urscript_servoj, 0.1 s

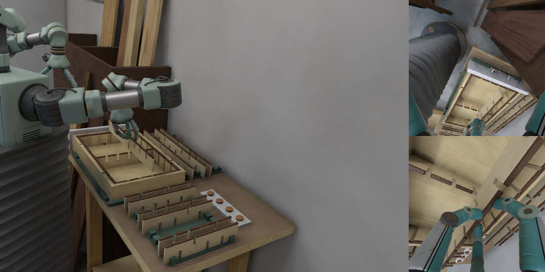R joints 104 51 -102 138 -132 109 -99, 394 -239 137, 21 -13 -97, 84 -48 25, 32, tips 0 2 141, 29 19 147, -29 19 148. L joints 101 39 -74 113 -124 137 53, 423 170 265, 0 0 -100, 89 45 0, 142, tips 0 109 127, 95 -55 129, -95 -55 129. Torso joints 383. Base. Camera -713 -1085 715, 85 38 -37, 44 -89 11
servoj([1.8235, 0.8879, -1.7750, 2.4032, -2.3099, 1.9039, -1.7279]) # right
rq_move(198) # right
set_thumb([0.000, 0.002, 0.141]) # right
set_index([0.029, 0.019, 0.147]) # right
set_middle([-0.029, 0.019, 0.148]) # right
servoj([1.7700, 0.6749, -1.2833, 1.9665, -2.1657, 2.3953, 0.9209]) # left
rq_move(0) # left
set_thumb([0.000, 0.109, 0.127]) # left
set_index([0.095, -0.055, 0.129]) # left
set_middle([-0.095, -0.055, 0.129]) # left
set_torso([0.383])
set_base([0.000, 0.000, 0.0000])

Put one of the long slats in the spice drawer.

servoj([1.8135, 0.8851, -1.7778, 2.3992, -2.3142, 1.8980, -1.7251]) # right
rq_move(202) # right
set_thumb([0.000, 0.019, 0.128]) # right
set_index([0.025, 0.004, 0.143]) # right
set_middle([-0.024, 0.004, 0.144]) # right
set_index([0.096, -0.055, 0.128]) # left
set_middle([-0.096, -0.055, 0.128]) # left
set_base([0.000, 0.000, 0.0002])
